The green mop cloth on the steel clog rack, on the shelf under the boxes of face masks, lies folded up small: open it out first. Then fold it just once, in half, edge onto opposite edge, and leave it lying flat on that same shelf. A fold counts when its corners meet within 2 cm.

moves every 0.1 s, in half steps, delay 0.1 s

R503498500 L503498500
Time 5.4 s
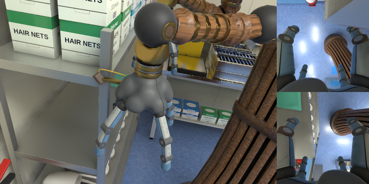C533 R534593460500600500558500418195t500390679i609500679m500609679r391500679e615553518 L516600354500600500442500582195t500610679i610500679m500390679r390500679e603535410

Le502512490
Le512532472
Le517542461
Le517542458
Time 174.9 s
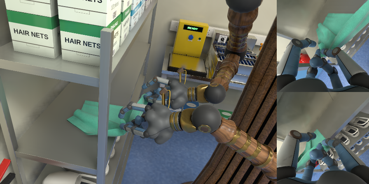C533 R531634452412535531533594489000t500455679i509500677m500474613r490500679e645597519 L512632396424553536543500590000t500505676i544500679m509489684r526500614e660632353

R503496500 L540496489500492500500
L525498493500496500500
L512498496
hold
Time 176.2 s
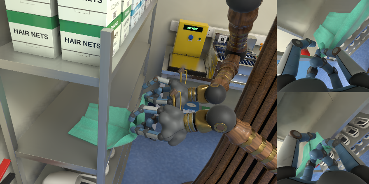C533 R531634452411534531532594488000t500455679i509500677m500474613r490500679e645597519 L520632393422553532538500593000t500505676i544500679m509490683r526500614e668632345

hold
R503496500 L503496500
R503486500e503490495 L503488500e501488496
R503474500e503476495 L501476498e502474494
R503466500e500466497 L503464500e502462497
R503456500e500462497 L504454498e500460500
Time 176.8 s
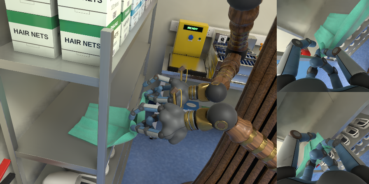C533 R531630452412534532532594488000t500455679i509500677m500474613r490500679e645592519 L520628393422553532538500593000t500505676i544500679m509490683r526500614e668627345

R503446500e501460498 L501446498e498460503
R503452500e501460498 L501452498e498460503
R502460501e498462499 L503460500e502460501
R502460501e498462499 L503460500e503460500
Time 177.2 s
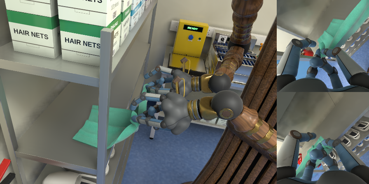C533 R531620451412534532532594488000t500455679i509500677m500474613r490500679e645586519 L520618393422553532538500593000t500505676i544500679m509490683r526500614e668620345

R503458500e500462497 L502458497e501460498
R503462500e500462497 L504460498e503460500
R503462500e498462499 L503462500e503460500
R503458500e498462499 L501460498e501460498
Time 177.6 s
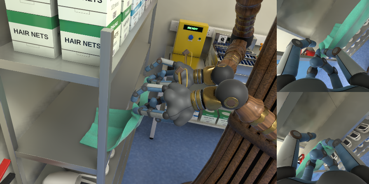C533 R531611452412534532532594488000t500455679i509500677m500474613r490500679e645577519 L520610393422553532538500593000t500505676i544500679m509490683r526500614e668612345

R503458500e500462497 L503460500e501460498
R503462500e500462497 L503460500e503460500
R503460500e500462497 L503460500e502460501
R501460498e498462499 L501460498e503460500
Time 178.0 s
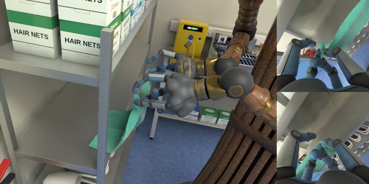C533 R531603452412534532532594488000t500455679i509500677m500474613r490500679e645568519 L520601394422553532538500593000t500505676i544500679m509490683r526500614e668603345

R503458500e498462499 L502458497e501460498
R503460500e500462500 L503460500e501460498
R503466500e500462497 L503466500e504460498
R503478500e500468497 L503478500e506464495
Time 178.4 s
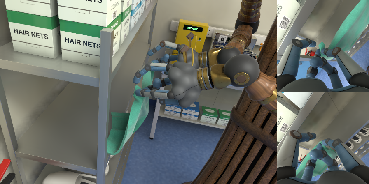C533 R531593451412534532532594488000t500455679i509500677m500474613r490500679e645557518 L520591394422553532538500593000t500505676i544500679m509490683r526500614e668592345

R503490500e498484499 L504490498
hold
L501496498
hold
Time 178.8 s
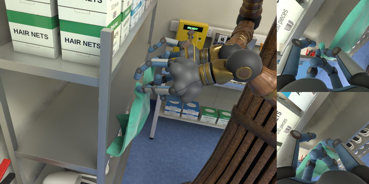C533 R531591451412534532532594488000t500455679i509500677m500474613r490500679e645555519 L520590393422554532538500593000t500505676i544500679m509490683r526500614e668590345

hold
hold
hold
hold
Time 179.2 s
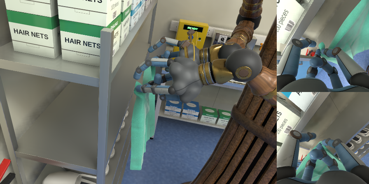C533 R531591452412534531532594488000t500455679i509500677m500474613r490500679e645555519 L520589393422553532538500593000t500505676i544500679m509490683r526500614e668590345

hold
hold
hold
hold
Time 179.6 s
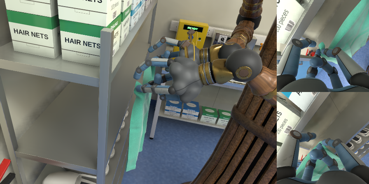C533 R531591452411534531532594488000t500455679i509500677m500474613r490500679e645555519 L520589393422553532538500593000t500505676i544500679m509490683r526500614e668590345

hold
hold
hold
hold
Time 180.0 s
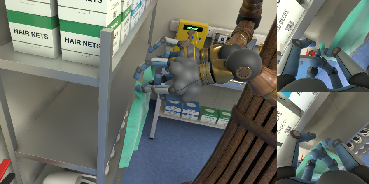C533 R531591452411534531532594488000t500455679i509500677m500474613r490500679e645555519 L520589393422553532538500593000t500505676i544500679m509490683r526500614e668589345

hold
hold
hold
hold
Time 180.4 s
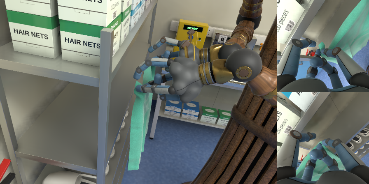C533 R531591452411534531532594488000t500455679i509500677m500474613r490500679e645555519 L520589393422553532538500593000t500505676i544500679m509490683r526500614e668589345

hold
hold
hold
hold
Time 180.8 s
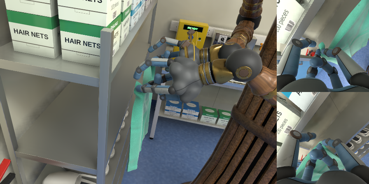C533 R531591452411534531532594488000t500455679i509500677m500474613r490500679e645555519 L520589393422553532538500593000t500505676i544500679m509490683r526500614e668590345

hold
hold
hold
hold
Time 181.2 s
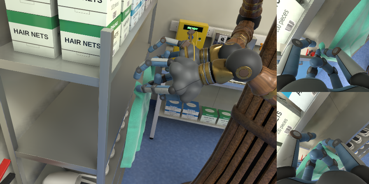C533 R531591452411534531532594488000t500455679i509500677m500474613r490500679e645555519 L520589393422553532538500593000t500505676i544500679m509490683r526500614e668590345

hold
hold
hold
hold
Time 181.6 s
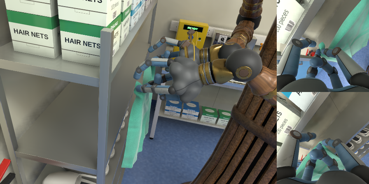C533 R531591452411534531532594488000t500455679i509500677m500474613r490500679e645555519 L520589393422553532538500593000t500505676i544500679m509490683r526500614e668590345

hold
hold
hold
hold
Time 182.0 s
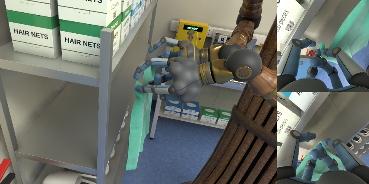C533 R531591452411534531532594488000t500455679i509500677m500474613r490500679e645555519 L520589393422553532538500593000t500505676i544500679m509490683r526500614e668590345

hold
hold
hold
hold
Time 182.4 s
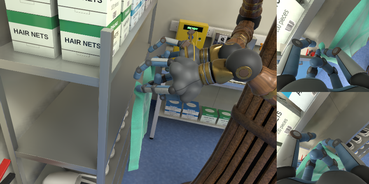C533 R531591452411534531532594488000t500455679i509500677m500474613r490500679e645555519 L520589393422553532538500593000t500505676i544500679m509490683r526500614e668590345

hold
hold
hold
hold
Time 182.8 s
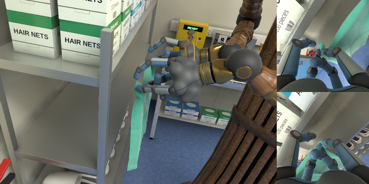C533 R531591452411534531532594488000t500455679i509500677m500474613r490500679e645555519 L520589393422553532538500593000t500505676i544500679m509490683r526500614e668590345

hold
hold
hold
hold
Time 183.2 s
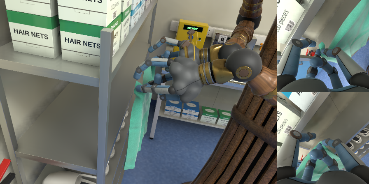C533 R531591452411534531532594488000t500455679i509500677m500474613r490500679e645555519 L520589393422553532538500593000t500505676i544500679m509490683r526500614e668590345

hold
hold
hold
hold
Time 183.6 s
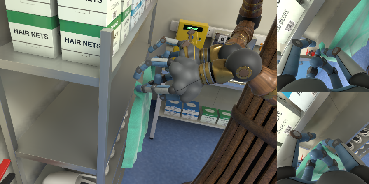C533 R531591452411534531532594488000t500455679i509500677m500474613r490500679e645555519 L520589393422553532538500593000t500505676i544500679m509490683r526500614e668590345

hold
L503500500
R503506500 L503506500
R503516500e500520497 L503516500e503516500
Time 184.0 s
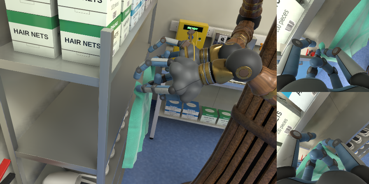C533 R531591452411534531532594488000t500455679i509500677m500474613r490500679e645555519 L520590394422553532538500593000t500505676i544500679m509490683r526500614e668589345

R501526498e500534497 L504526498e502532501
R501536498e500542497 L502536497e502540501
R503546500e500542497 L501544498e502540497
R503550500e498542499 L503548500e503540495
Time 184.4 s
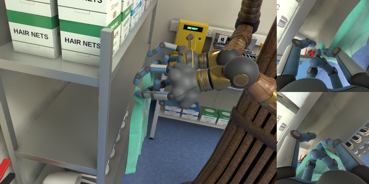C533 R531599451412534532532594488000t500455679i509500677m500474613r490500679e645563518 L520597393422553532538500593000t500505676i544500679m509490683r526500614e669597344

R503542500e498542499 L503542500e504540498
R503540500e501542498 L503542500e503540500
R503540500e501542498 L503542500e503540500
R503538500e500540500 L503536500e500540500
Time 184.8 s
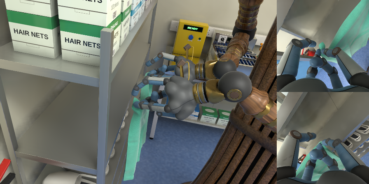C533 R531609451412534532532594488000t500455679i509500677m500474613r490500679e645572518 L520608393422553532538500593000t500505676i544500679m509490683r526500614e669607344

R503538500e498540499 L501536498e500540500
R502538501e498542499 L501538498e502540501
R502540501e498542499 L503540500e503540500
R503536500e500542500 L503536500e500540500
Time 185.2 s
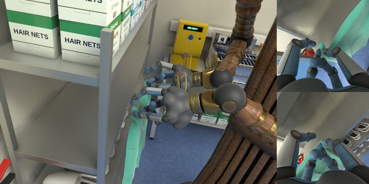C533 R531618452412534532532594488000t500455679i509500677m500474613r490500679e645581518 L520616393422553532538500593000t500505676i544500679m509490683r526500614e669616344

R503538500e501542498 L503538500e500540500
R503538500e501542498 L503538500e502540501
R503538500e498542499 L502538497e503540500
R503538500e498542499 L501538498e501540498
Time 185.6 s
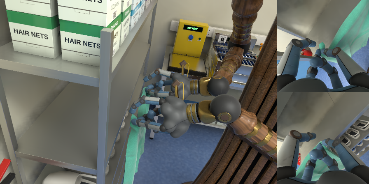C533 R531627452412534532532594488000t500455679i509500677m500474613r490500679e645590518 L520625394422553532538500593000t500505676i544500679m509490683r526500614e669625344

R503540500e500542497 L503540500e501540498
R503538500e501542498 L503538500e502540501
R501530498e500542500 L501530498e498540503
R503518500e500532500 L501518498e498532503
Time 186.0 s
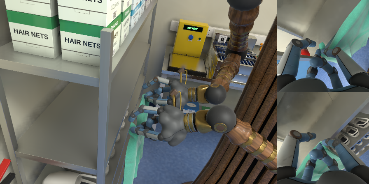C533 R531636451412534532532594488000t500455679i509500677m500474613r490500679e645599518 L520634393422553532538500593000t500505676i544500679m509490683r526500614e669634344

L503506500e499514502
Le502502501
hold
hold
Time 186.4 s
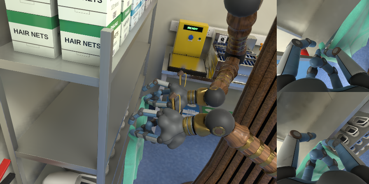C533 R531637452411534531532594488000t500455679i509500677m500474613r490500679e645601519 L520635394422553532538500593000t500505676i544500679m509490683r526500614e668636345

R501500498
R500500500 L501500498
R492504501 L493504500499498502500
R481508503500498497500 L483510503499496502500
R462516510499496494500 L464520506500494500500
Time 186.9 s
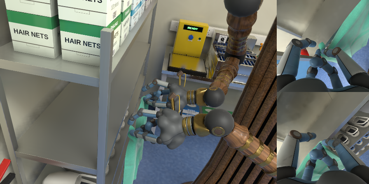C533 R530637452411534531532594488000t500455679i509500677m500474613r490500679e645601518 L519636393421553531537500593000t500505676i544500679m509490683r526500614e668636345

R442520513497494493500 L446528511500492500500
R432520514497492493500 L435526513500492500500
R426518514497492491500 L430522512500492500500
R424514515497492491500 L428514513499492502500
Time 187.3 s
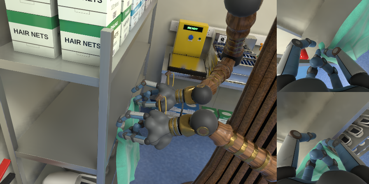C533 R516643454412540527538592489000t500455679i509500677m500474613r490500679e639604518 L505642396420553527532500595000t500505676i544500679m509490683r526500614e657635356

R425508513497492491500 L428510513500494500500
R425504513497492491500 L429506511500494500500
R424504515497492491500 L428504513500494500500
R424504515498492489500 L425504513498494499500
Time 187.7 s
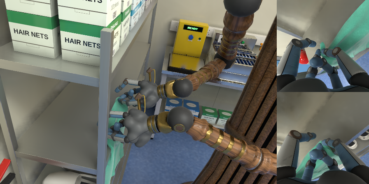C533 R498645458414547521546588489000t500455679i509500677m500474613r490500679e629609518 L488645399419554523527500596000t500505676i544500679m509490683r526500614e643632368

R422502514497492491500 L425504513498492499500
R422502514499494492500 L425502513e435470555
R422502514499494492500 L425502513500494500500
R421502515499494494500 L424502515500494500500
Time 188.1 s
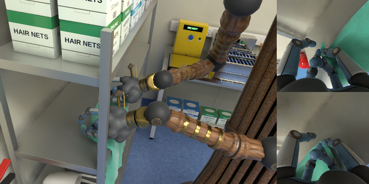C533 R480647461417554516553584490000t500455679i509500677m500474613r490500679e617614516 L471646402418555519523500597000t500505676i544500679m509490683r526500614e628625379

R418502516498496496500 L422502514499494502500
R419502514500498497500 L422502514
R420502513500498497500 L423500512500496500500
R425502513500496497500 L428500513500496500500
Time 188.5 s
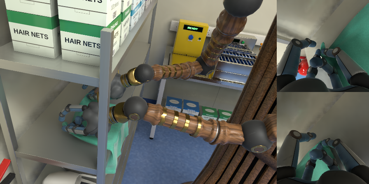C533 R462648464419557513556582491000t500455679i509500677m500474613r490500679e603619512 L452648405418555516520500598000t500505676i544500679m509490683r526500614e612615386

R430500512 L432500514499496502500
R438500513500498500500 L439500511
R443500512500498500500 L444498510502498501500
R450500509 L450500509
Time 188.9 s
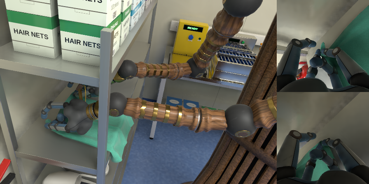C533 R446649467420559512559581492000t500455679i509500677m500474613r490500679e591620509 L437649408417555514517501599000t500505676i544500679m509490683r526500614e598604389

R455500508500498503500 L455500508
R464500506 L464498506
R472500505 L474498506
R483498503 L486498502
